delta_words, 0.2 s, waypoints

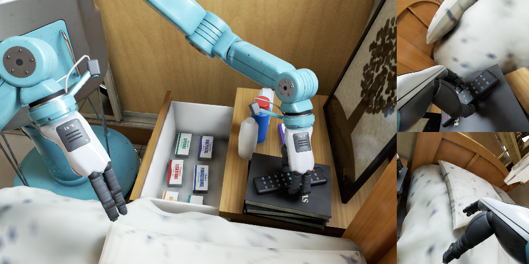R -170 478 313, 0 100 0, 58 0 -82, 96, tips 15 -12 123, 21 106 124, 4 106 125. L 195 668 443, 0 100 0, -18 0 98, 40, tips 15 -16 124, 21 -70 125, 4 -71 125. Camera 971, -2 75 67, 100 2 0

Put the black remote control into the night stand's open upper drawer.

R right 0 L right 0 close 15t502476495i500518495m500508498
